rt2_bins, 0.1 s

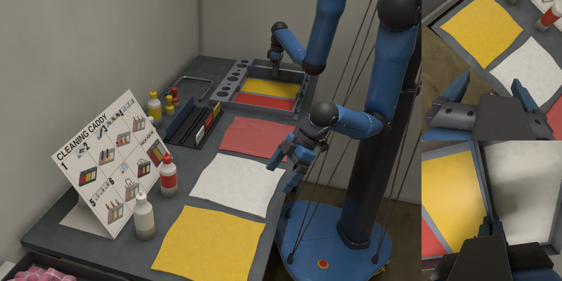R 155 -576 867, 0 1 -100, -45 -89 -1, 10. L 417 360 979, 50 7 -86, 14 -99 0, 94. Base. Camera 736 1217 1708, -12 -82 -56, -99 14 0

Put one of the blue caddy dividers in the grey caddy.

0 128 128 126 128 128 128 255 128 128 128 128 128 128 0 128 128 128
